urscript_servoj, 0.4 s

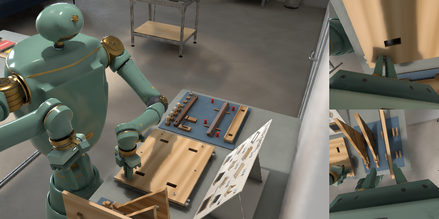R joints 97 59 -71 112 129 -120 78, 472 -279 315, 26 5 -97, 27 -96 2, 45. L joints 54 12 -72 101 99 -130 -157, 375 5 50, -1 0 -100, 98 -20 -1, 9. Torso joints 381. Base. Camera 1084 -680 1037, -51 65 -56, 78 63 2
servoj([1.6848, 1.0247, -1.2357, 1.9510, 2.2551, -2.1006, 1.3567]) # right
rq_move(151) # right
servoj([0.9500, 0.2078, -1.2494, 1.7611, 1.7272, -2.2647, -2.7403]) # left
rq_move(235) # left
set_torso([0.381])
set_base([0.000, 0.000, 0.0000])

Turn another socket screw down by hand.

servoj([1.6848, 1.0255, -1.2355, 1.9521, 2.2553, -2.1005, 1.3569]) # right
servoj([0.9499, 0.2072, -1.2491, 1.7641, 1.7314, -2.2701, -2.8125]) # left
rq_move(241) # left
set_base([0.000, 0.000, 0.0001])
